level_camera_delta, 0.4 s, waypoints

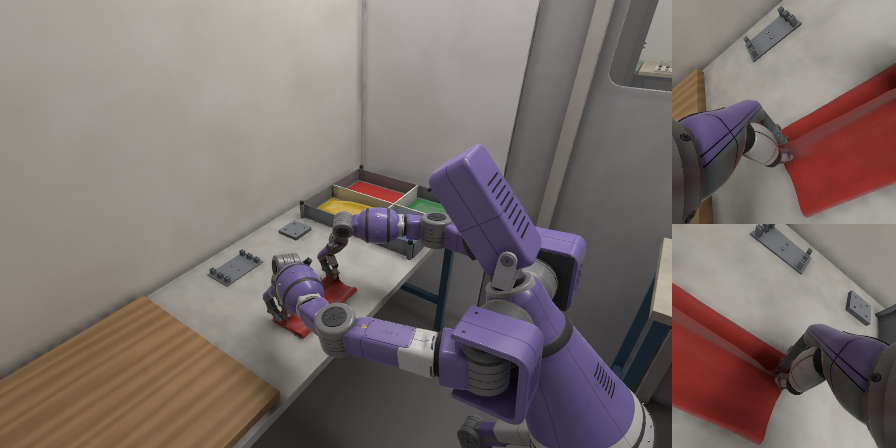R -32 922 1152, 23 95 -20, -73 31 61, 0, tips 16 41 123, 21 53 126, 4 51 124, -12 47 122. L -179 921 964, 25 95 -18, 78 -31 -55, 0, tips 15 -40 125, 22 -51 126, 3 -48 126, -12 -47 122. Base. Camera 1760, -1 52 85, 100 2 0

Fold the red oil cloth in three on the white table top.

R491510506499501497500t501516493i499488495m501497499 L492511506498499497500t502478491i498515494m502508496r500500500 B501500500
